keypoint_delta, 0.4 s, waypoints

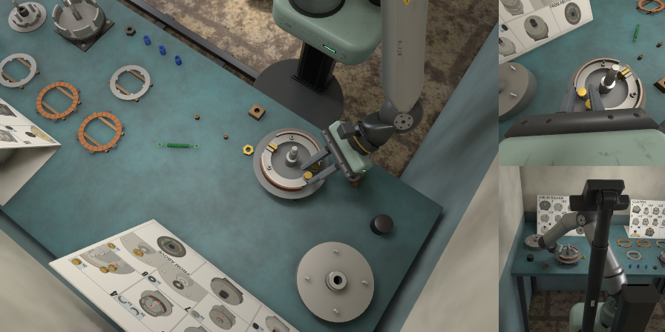R 133 778 259, -68 67 -31, -41 1 91, 25. Camera 863, 0 94 33, 100 0 0

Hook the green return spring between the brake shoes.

R495469496499500501500500502
